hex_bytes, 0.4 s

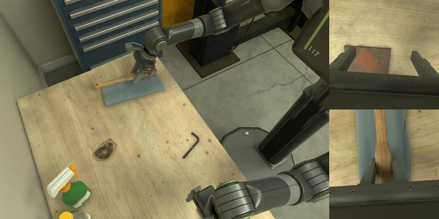R -124 828 651, -47 87 -17, -33 0 94, 29. L 104 721 83, -16 99 -4, -48 -5 87, 110. Camera 892, 0 86 51, 100 0 0

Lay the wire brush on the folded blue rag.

77F80A8FB800800800FFF800800800800800800000
